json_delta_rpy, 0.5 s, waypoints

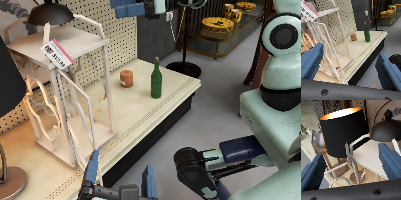R 351 -315 559, 99 11 -10, 10 -99 -3, 94. L 375 85 381, -11 -99 -7, -90 13 -41, 94. Camera 374 407 755, -13 -81 -57, -99 16 1

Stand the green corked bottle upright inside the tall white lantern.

{"right": {"position": {"x": -41.0, "y": -104.3, "z": -90.2}, "rotation": {"roll": 2.7, "pitch": 28.8, "yaw": -18.4}}}
